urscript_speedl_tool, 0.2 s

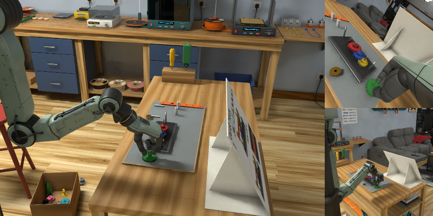R -40 696 970, 2 100 0, 99 -2 14, 5, tips 20 38 149, 21 73 150, 8 52 90, -13 49 80. Base. Camera 740, 1 47 88, 100 -1 0

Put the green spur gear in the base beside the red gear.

speedl(in_tool([0.000, 0.000, 0.000, 0.00, 0.00, 0.00]), a=5)
rq_move(255)
set_thumb([-0.002, 0.012, 0.000])
set_index([-0.001, -0.020, 0.000])
set_middle([0.000, 0.000, 0.000])
set_ring([0.000, 0.000, 0.000])
set_base([0.000, 0.000, 0.00])
